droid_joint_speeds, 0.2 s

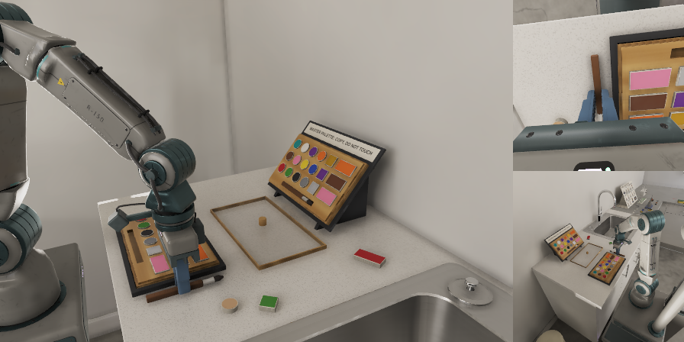R joints 15 8 -26 123 5 49 -43, 351 -238 17, 0 0 -100, 1 100 0, 10. Torso joints 430. Base. Camera 248 -815 447, 38 85 -36, 91 -42 -4

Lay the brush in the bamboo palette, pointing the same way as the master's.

[-0.02, -0.06, 0.00, -0.01, -0.04, 0.07, 0.04, 0.93, 0.000, 0.000, 0.000, 0.00]
